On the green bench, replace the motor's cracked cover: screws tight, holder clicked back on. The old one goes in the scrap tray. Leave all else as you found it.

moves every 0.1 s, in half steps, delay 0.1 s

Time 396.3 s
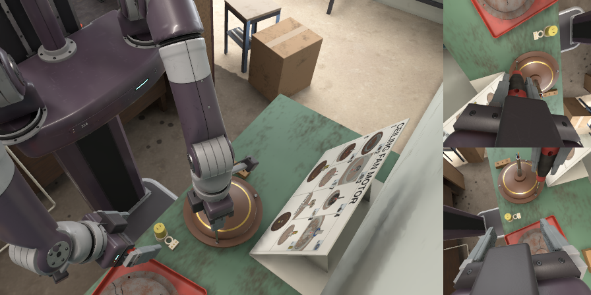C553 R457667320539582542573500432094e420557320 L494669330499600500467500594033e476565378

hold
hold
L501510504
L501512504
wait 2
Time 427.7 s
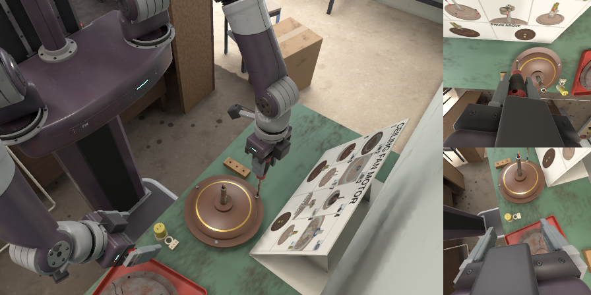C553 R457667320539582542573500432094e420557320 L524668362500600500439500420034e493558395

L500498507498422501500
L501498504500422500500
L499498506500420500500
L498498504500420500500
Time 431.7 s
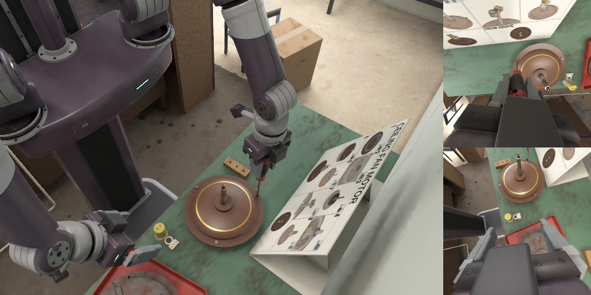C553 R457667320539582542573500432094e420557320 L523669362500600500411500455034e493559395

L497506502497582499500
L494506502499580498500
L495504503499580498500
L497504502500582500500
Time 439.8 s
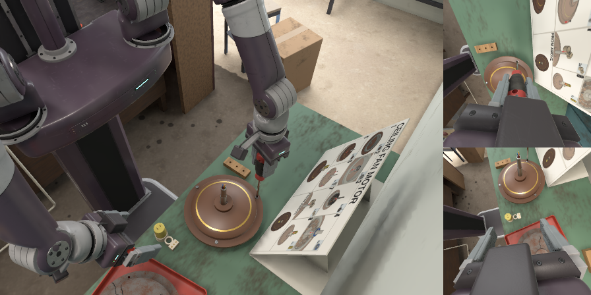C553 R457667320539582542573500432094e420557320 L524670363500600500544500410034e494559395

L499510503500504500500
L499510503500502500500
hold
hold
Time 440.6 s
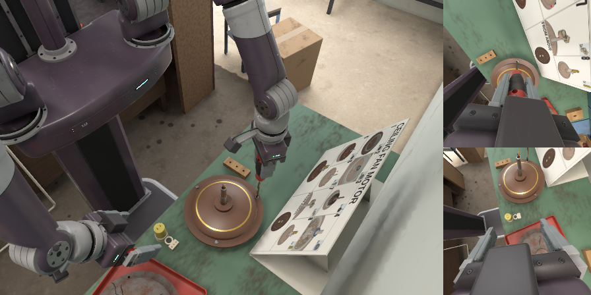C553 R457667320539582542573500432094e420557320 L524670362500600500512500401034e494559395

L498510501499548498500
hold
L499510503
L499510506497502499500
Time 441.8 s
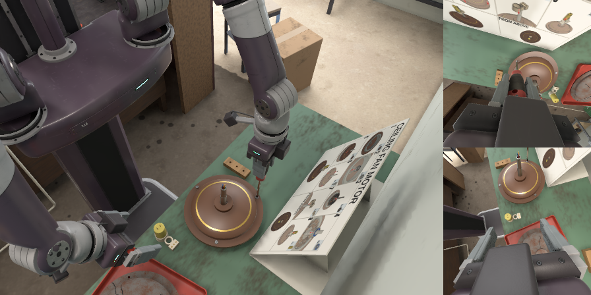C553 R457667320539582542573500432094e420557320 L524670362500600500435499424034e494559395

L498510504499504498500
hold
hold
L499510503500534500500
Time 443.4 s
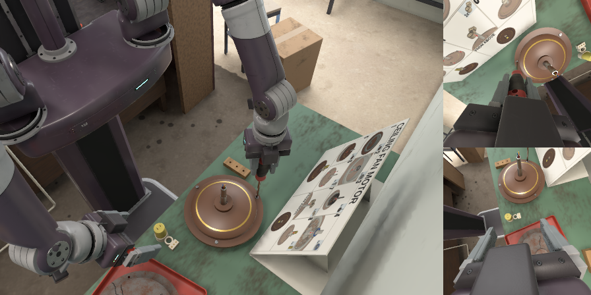C553 R457667320539582542573500432094e420557320 L523670362500600499400500500034e493559394

hold
hold
L497510507497536499500
L496510505499564498500
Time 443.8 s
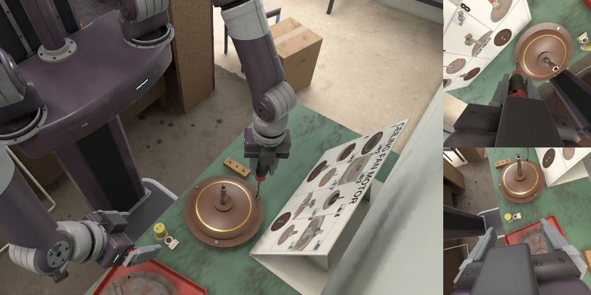C553 R457667320539582542573500432094e420557320 L523670361500600500400500505034e493559395

L498510504500550500500
L501510504500522500500
hold
hold
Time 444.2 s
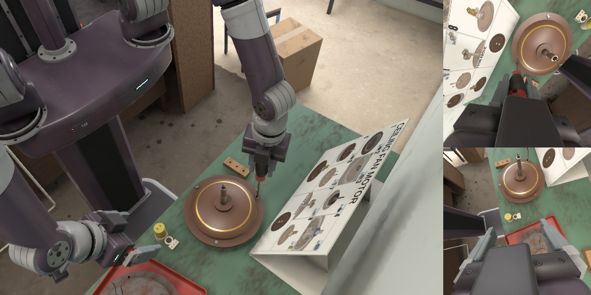C553 R457667320539582542573500432094e420557320 L523670361500600499405500531034e493559395

L497510502502538499500
L496512505501564497500
L497512507499550498500
L499510506500522500500
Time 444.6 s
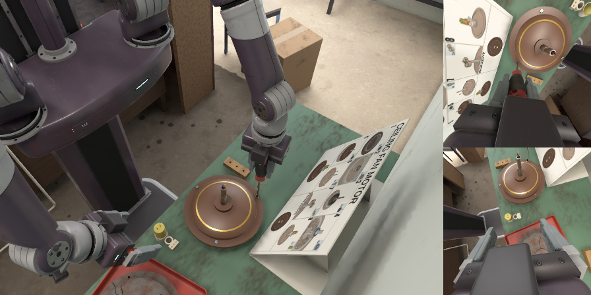C553 R457667320539582542573500432094e420557320 L523670361500600499416501554034e493559395

hold
hold
L497512507502526499500
L496512508502544499500
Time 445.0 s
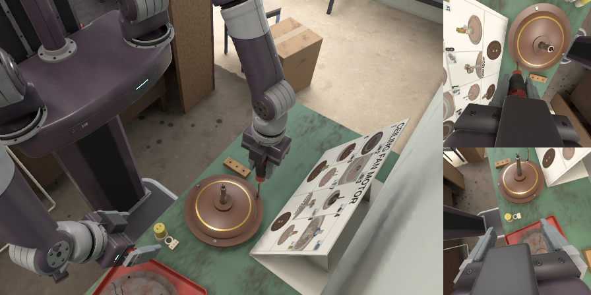C553 R457667320539582542573500432094e420557320 L523670361500600499418501558034e493559395

L496512508502534499500
hold
hold
L501510504501526502500
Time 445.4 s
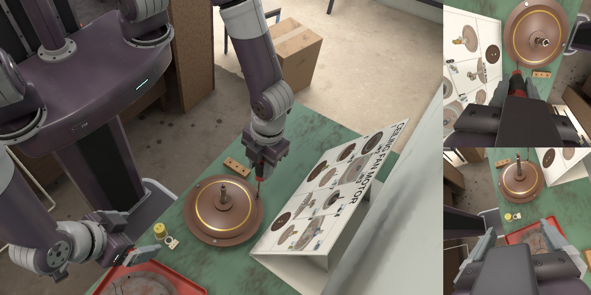C553 R457667320539582542573500432094e420557320 L522670361501600499429501570033e493559395

L499510506501542502500
L499510506500532500500
L493510505501516497500
L496510505502508499500
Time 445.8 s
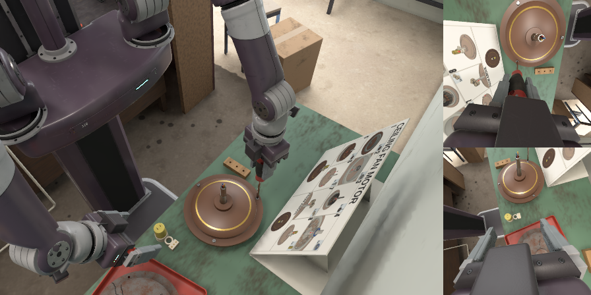C553 R457667320539582542573500432094e420557320 L523670361500600499442501582033e493559395

hold
hold
R511502509500498500497 L498506504501500502500
R523506518502496499490 L495502506500494500500
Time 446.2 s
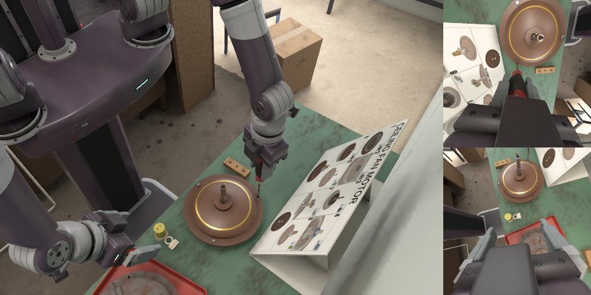C553 R457667320539582542573500432094e420557320 L522670361501600499443501582033e493559395

R537510528505494497500 L495498506500494500500
R546512534507492495493 L496492505501494502500
R551514538507490495500 L498486504
R551514538504490495493e546522502 L498484504e498496501
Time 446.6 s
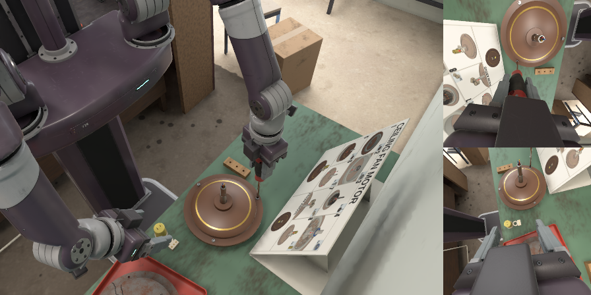C553 R466670326538579547577501436077e427561321 L522669362501600500439501579033e492558395

R551512538505490494500 L499488503
R551512538505490494494
R552514537507490495500
R553512534505492494493
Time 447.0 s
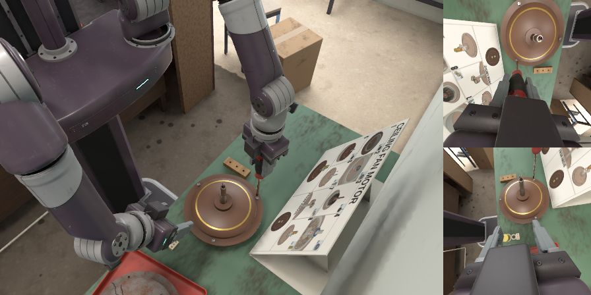C553 R477673334536576554582501443064e437566323 L522667362500600500439500579033e492557396

R553512534505492494500
R551514535505490494493
R549516536505490494500
R545520537505492494500
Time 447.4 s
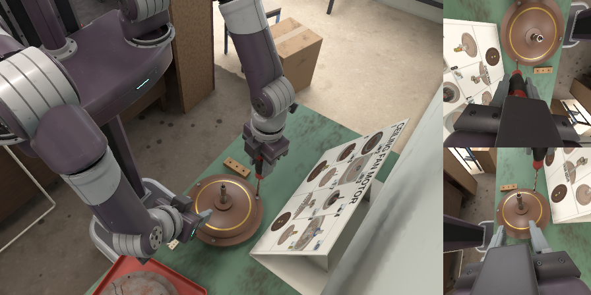C553 R488676341535573560586501449050e445573326 L522668362500600500439500579033e492557396

R538526537
R531532537502498499500
R520530532
R513522525
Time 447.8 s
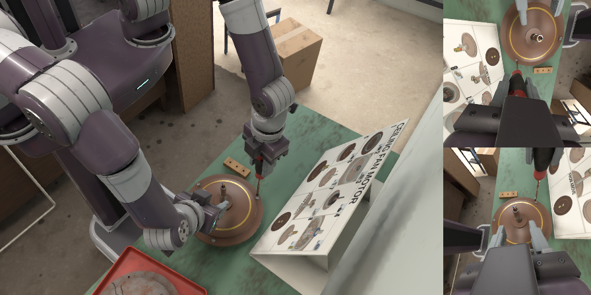C553 R496682349533571563588501452050e450580329 L522668362500600500439500579033e492557396

R505512514
hold
hold
hold
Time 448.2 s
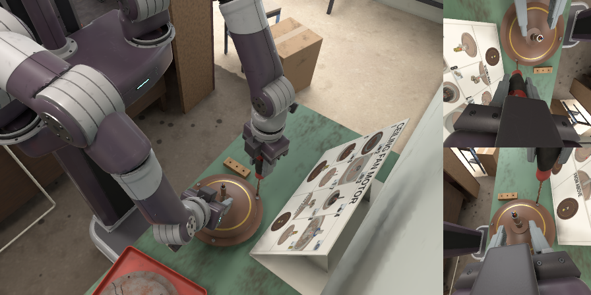C553 R497685351534571562588501452050e451582330 L522668362500600500439500579033e492557396

hold
hold
R499498503
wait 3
R501504504500500500503
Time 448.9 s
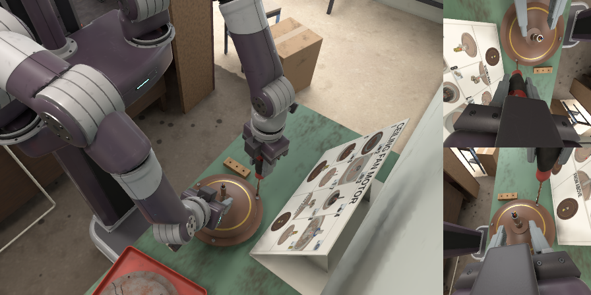C553 R497685351534571562588501452050e451582330 L522668362500600500439500579033e492557396

R504510509500500500495
R509516516
R511518519499500498497
R509520520
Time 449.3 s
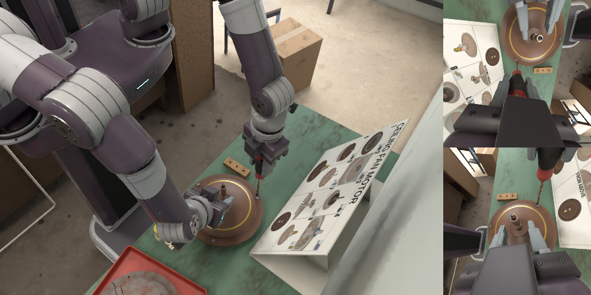C553 R499688354534571562588501452042e453585332 L522668362500600500439500579033e492557396

R509520520
R507516517
R504512512
R502506506
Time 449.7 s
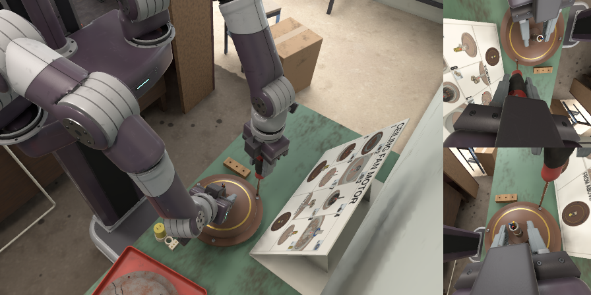C553 R501692357534571562588500452042e455588334 L522668362500600500439500579033e492557396

R499500503500502500503
hold
R498498501500500500460
R498500501500500500460
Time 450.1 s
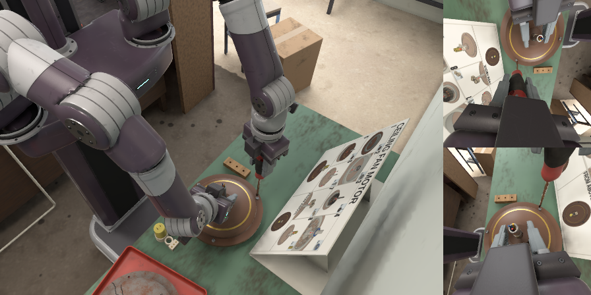C553 R501692358534571562587501451042e455589334 L522668362500600500439500579033e492557396

R498498501500500500460
R496498501500500500475
hold
R498498501
R498498501
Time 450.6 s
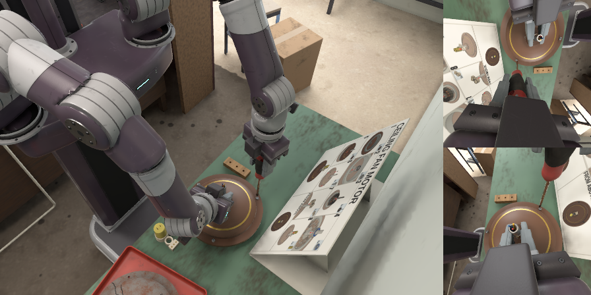C553 R501692358534571562587501451019e455589334 L522668362500600500439500579033e492557396

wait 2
L500500500500492500500
L502504499500484500500
L499502498500486500500
hold
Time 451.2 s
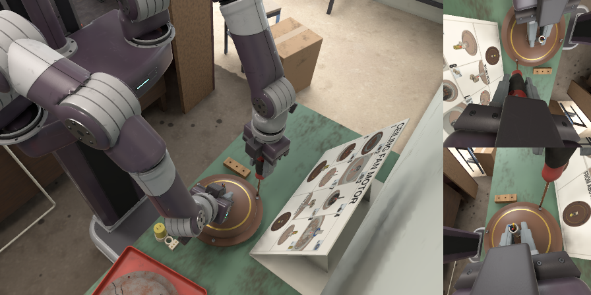C553 R501692358534571562587501451019e455589334 L523669362500600500434500575033e492558395

hold
hold
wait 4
L500502500500502500500
L502506499500506500500
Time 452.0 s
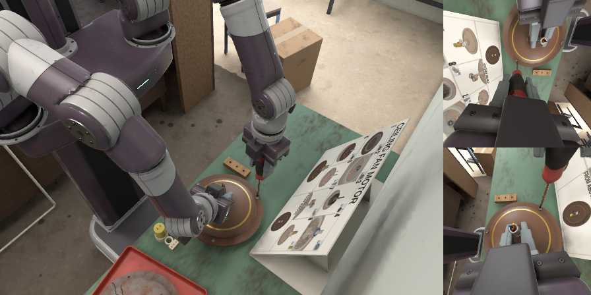C553 R501692358534571562587501451019e455589334 L522668362500600500433500574033e492558395

L502506499500508500500
L497506502499510498500
L497504502499512498500
L498506504499514498500
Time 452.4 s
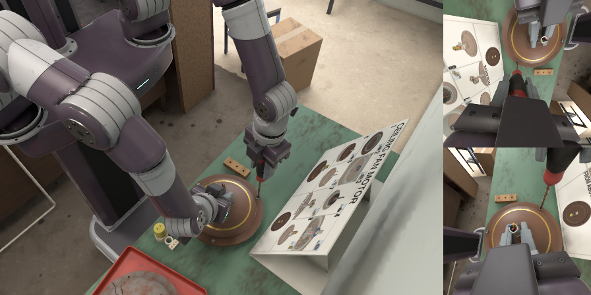C553 R501692358534571562587501451019e455589334 L523670361500600500438500578033e493559395

L499504503500510500500
hold
hold
hold
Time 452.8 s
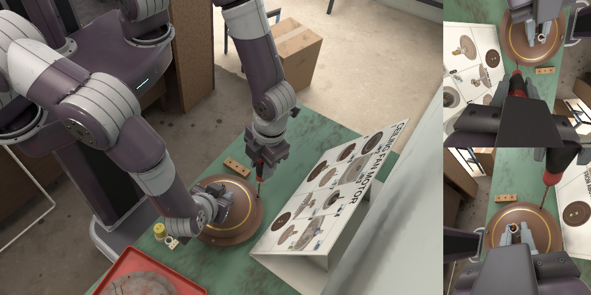C553 R501692358534571562587501451019e455589334 L523670361499600499442500582033e493559395

L499504498502514499500
L497504499502526499500
L498504504499524498500
hold
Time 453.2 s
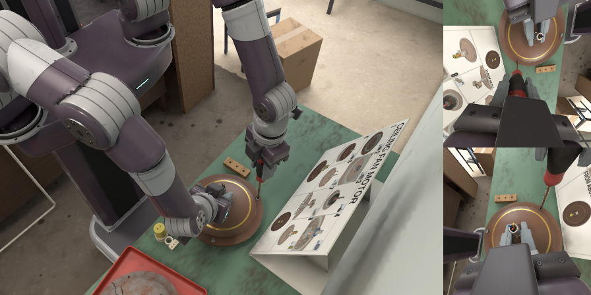C553 R501692358534571562587501451019e455589334 L523670361500600500450500587033e493559395

hold
hold
L497504502502520499500
L497504502502532499500
